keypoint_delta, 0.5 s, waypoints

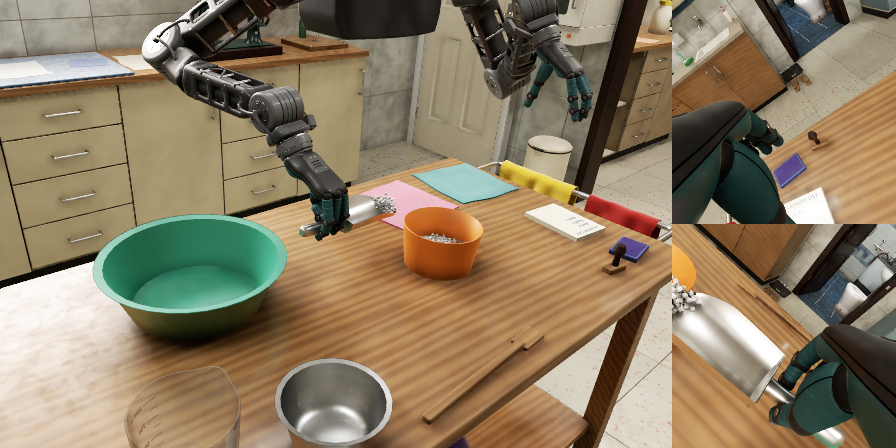R 3 465 867, 1 100 -4, 76 -3 -65, 0, tips 17 43 124, 22 61 123, 6 33 83, -13 58 123. L 484 314 1176, 0 100 0, -63 0 77, 96, tips 15 12 123, 21 -106 124, 4 -106 125, -13 -107 122. Camera 602, 2 47 88, 100 -5 0

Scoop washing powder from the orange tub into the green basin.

R379494460497499498497499498t497506498i499492497m500504508r501494497 L500500500500500500500500500
